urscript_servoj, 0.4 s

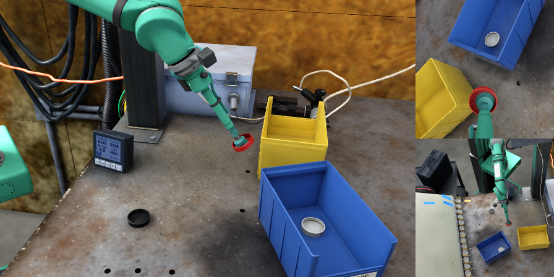R joints 50 14 20 76 -155 -45 34, 560 -526 1037, 44 -31 -84, -89 -24 -38, 0. Torso joints 504. Camera 90 -1052 1473, 50 70 -51, 82 -58 1
servoj([0.8696, 0.2468, 0.3494, 1.3282, -2.7104, -0.7843, 0.5905])
rq_move(255)
set_torso([0.504])

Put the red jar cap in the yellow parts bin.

servoj([0.7686, 0.3645, 0.2784, 1.1814, -2.7059, -0.8621, 0.6405])
